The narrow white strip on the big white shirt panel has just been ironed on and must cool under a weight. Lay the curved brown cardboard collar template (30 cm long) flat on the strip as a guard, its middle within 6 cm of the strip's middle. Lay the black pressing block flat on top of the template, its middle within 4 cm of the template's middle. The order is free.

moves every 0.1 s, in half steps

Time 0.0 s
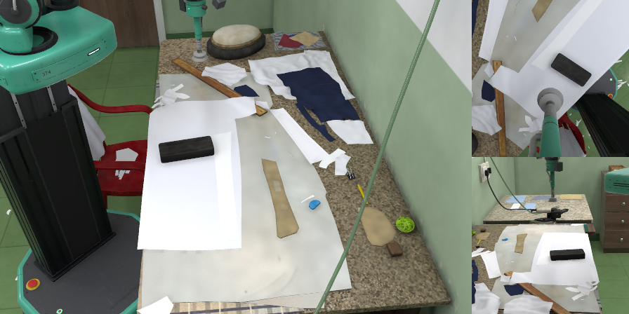C542 R471667536499600501435500424040e407544522

R493502499
R503508497499500499500
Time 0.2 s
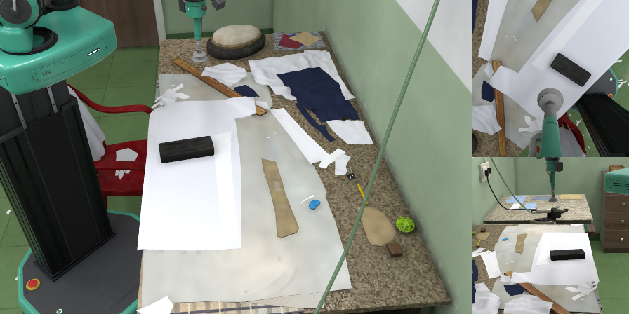C542 R471667536499600501435500424040e407544521

R514522491
R526538480498500496500
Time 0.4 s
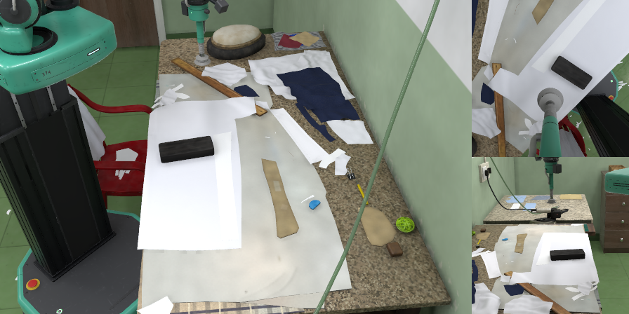C542 R474670534500600500435500424040e409545521

R536552471
R546562466500500494500
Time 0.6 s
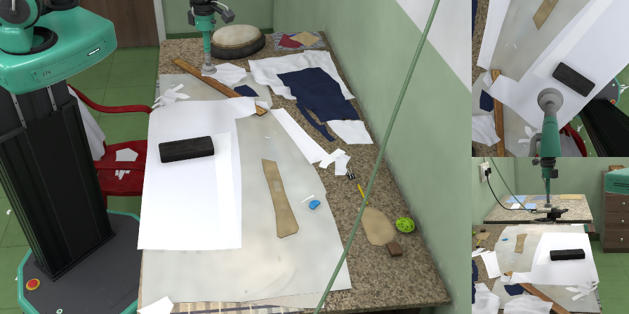C542 R479676531501600500435501424040e413549521

R552568463
R551570460500500494500
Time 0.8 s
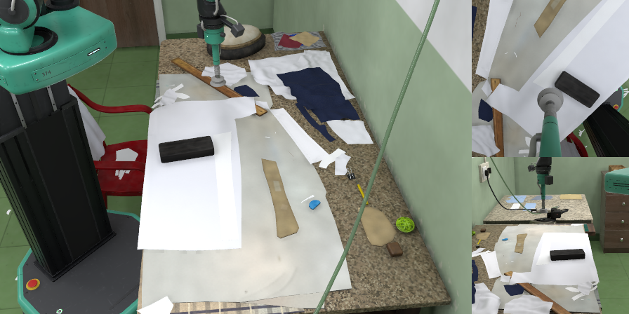C542 R485683527502600500435502424040e420554520

R553572459500500494500
R551570460500500494500
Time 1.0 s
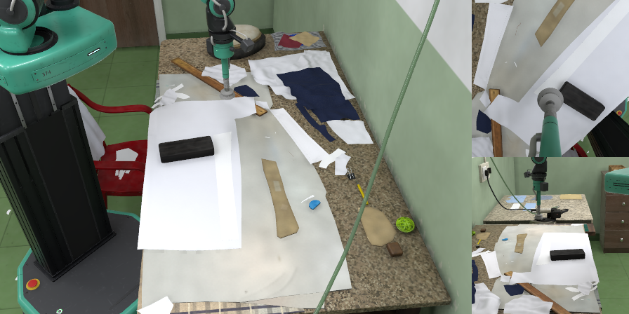C542 R491691522503600500435503424040e426561518

R554570460500500494500
R554570460498500493500
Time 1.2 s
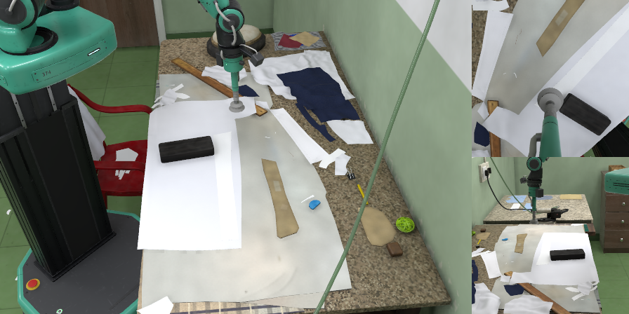C542 R497699518505600500435503424040e432568516

R551570460498500493500
R551570460
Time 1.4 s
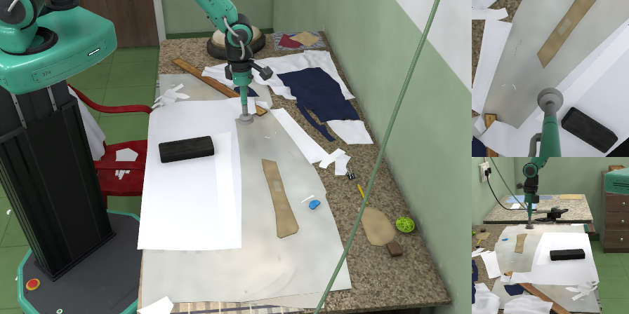C542 R503706514506600500435504424040e436576514

R551570460500500494500
R549566460500500494500
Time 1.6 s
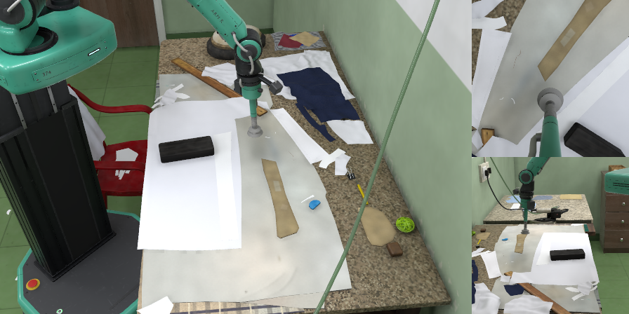C542 R510714509507600500435505424040e440585512

R545562465498500493500
R536550471
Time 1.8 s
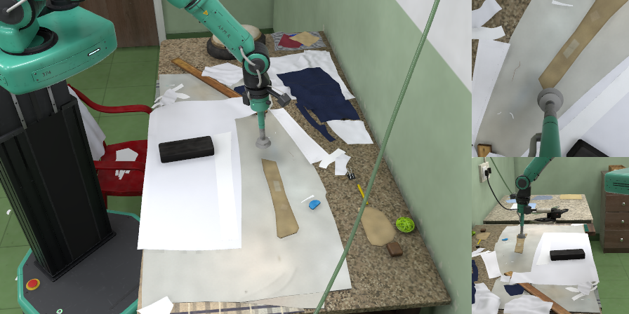C542 R515721506508600500435505424040e443595509

R518542476
R505526486
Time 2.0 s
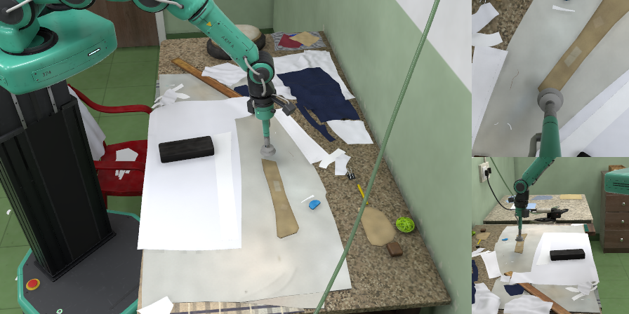C542 R518725503509600500435505424040e444601508

hold
hold
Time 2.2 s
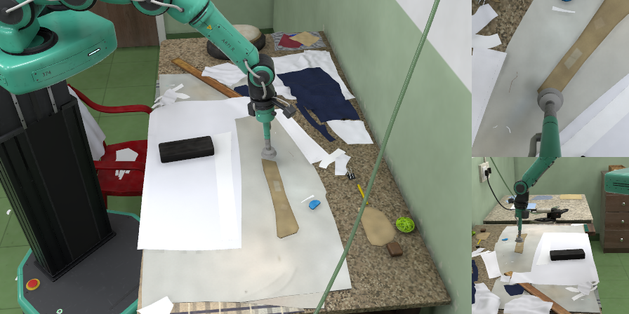C542 R518725503510600500435506424040e444603507

hold
R485508502501500501460
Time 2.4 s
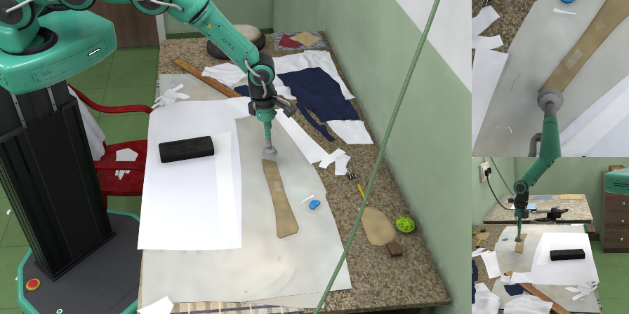C542 R519725503510599500435506424040e444603508

R483528501500500503500
R480550498
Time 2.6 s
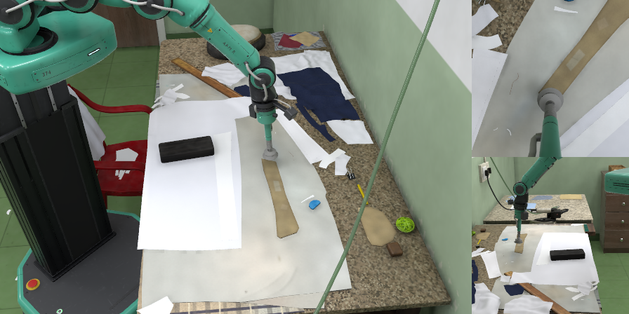C542 R519729503510600500435506424000e445605507

R474558499499500504500
R476550500
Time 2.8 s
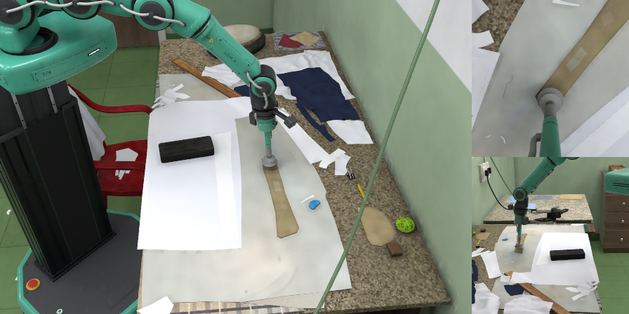C542 R519733503509600500435505424000e445612507

R476536500
R472526502
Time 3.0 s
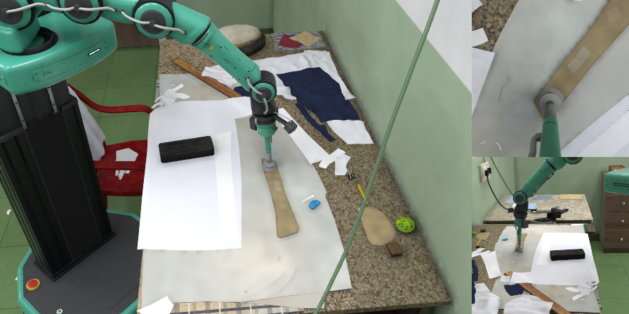C542 R519738503508600500436505424000e445617507

R475512502
hold
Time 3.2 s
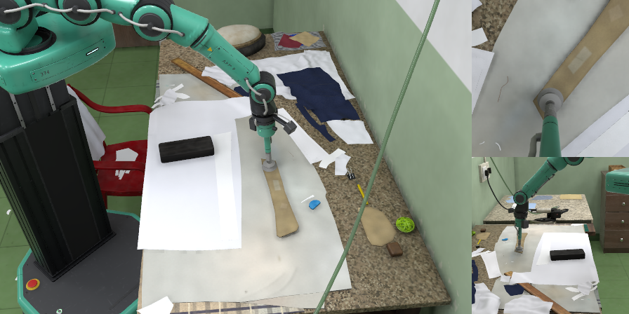C542 R519738503509600500435506424000e445619507

R477502501
R477492501
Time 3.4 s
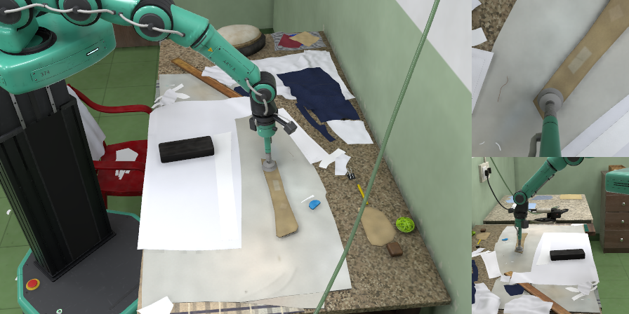C542 R518738503508600500435505424000e445619507

R479474503
R487454502
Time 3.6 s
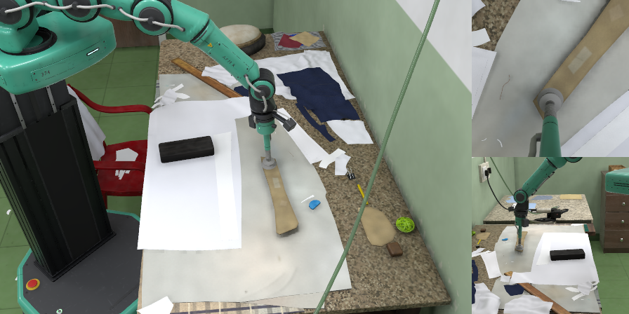C542 R519734503509600499436506424000e445615507

R486456501
R484470500501502501500
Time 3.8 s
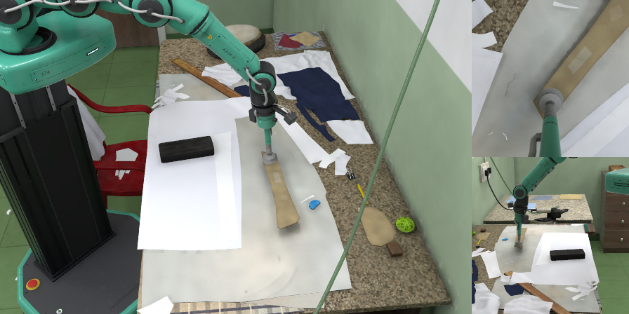C542 R519730503509600499436505424000e445611508

R484482500
hold
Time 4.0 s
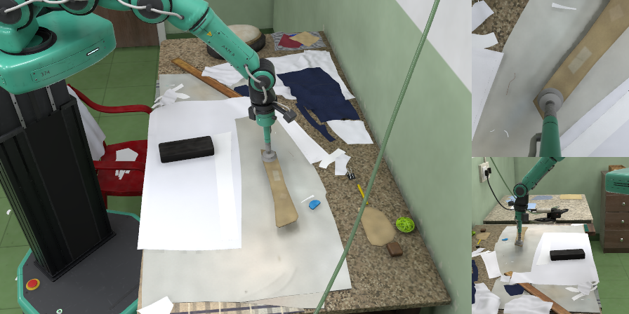C542 R518729503509600500435506424000e445608507

hold
R492498501
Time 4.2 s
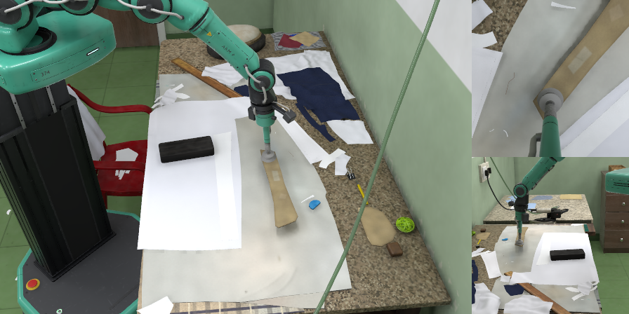C542 R518729503509600500435505424000e445608507

R490496502
R482492508
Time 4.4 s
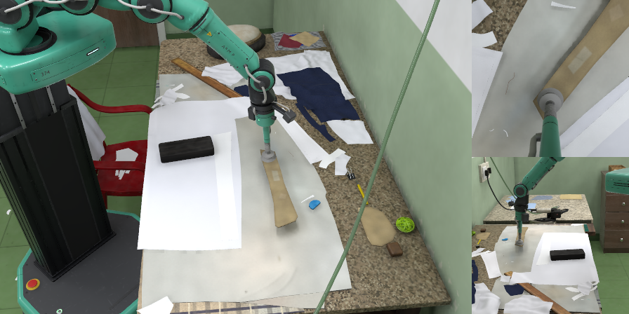C542 R518729503509600500435506424000e445608507

R471486517
R446488527501502501500
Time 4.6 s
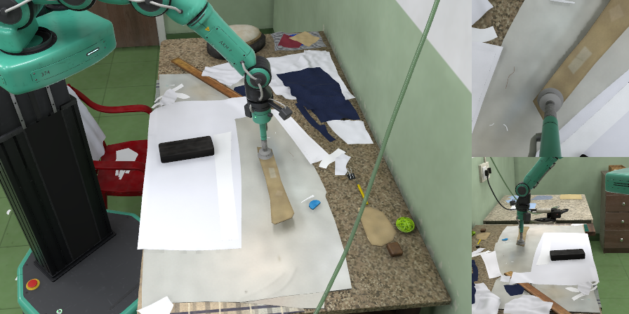C542 R515727505509600500435506424000e445604508

R423492536502504504500
R408494541502506507500
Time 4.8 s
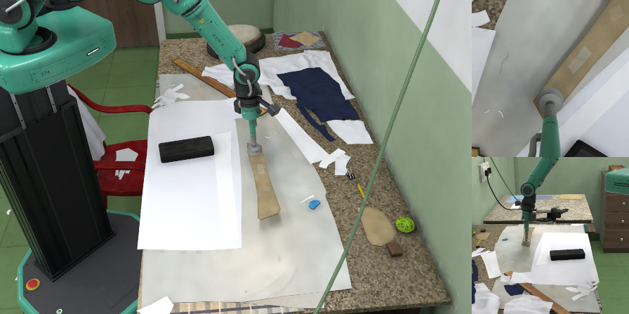C542 R506727509507600500434505425000e443598510

R405496544501506508500
R409506542501506508500
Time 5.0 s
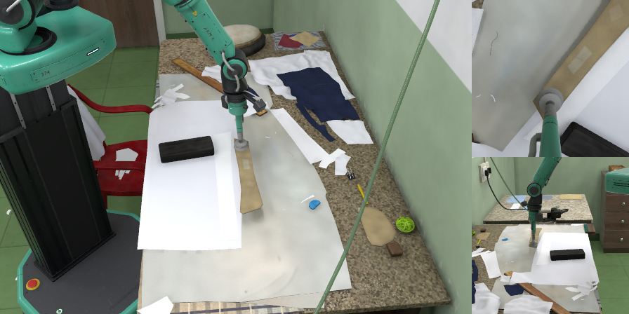C542 R496727514505600500432503427000e441592513

R419518538501504508500
R445534523502502507500
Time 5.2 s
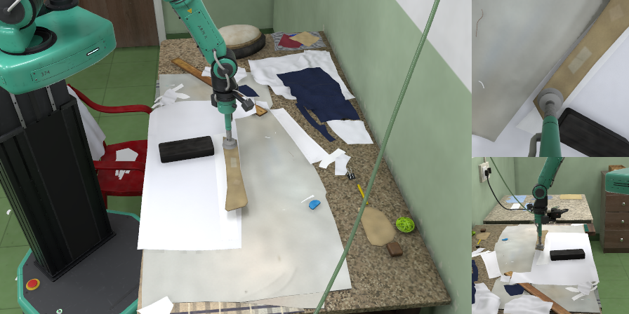C542 R488729517502600500431501428000e440590516

R472544510502502504500
R490538502
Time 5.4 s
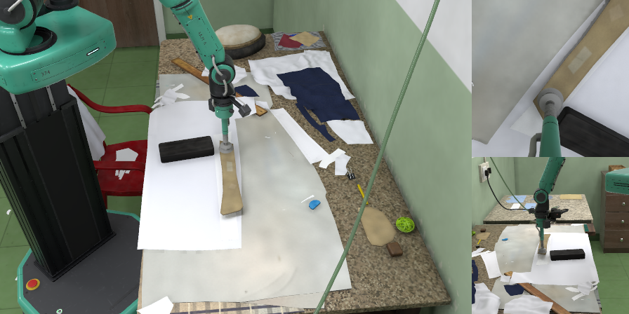C542 R487733518501600500431501428000e441594516

R494522500499500499530
R496510499
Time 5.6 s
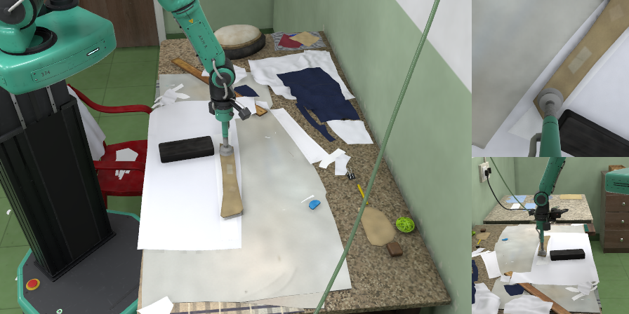C542 R487736518501600500431500428000e441596517

R494504500
hold
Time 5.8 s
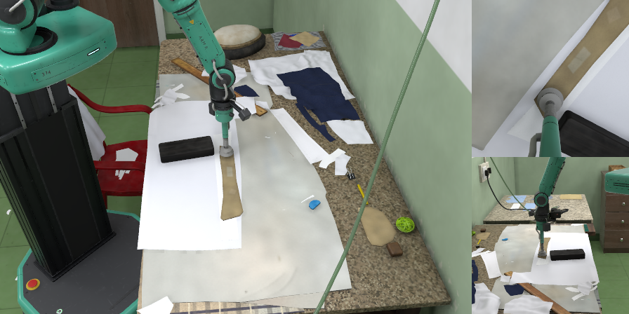C542 R487736518501600500431500428040e441597517

hold
hold
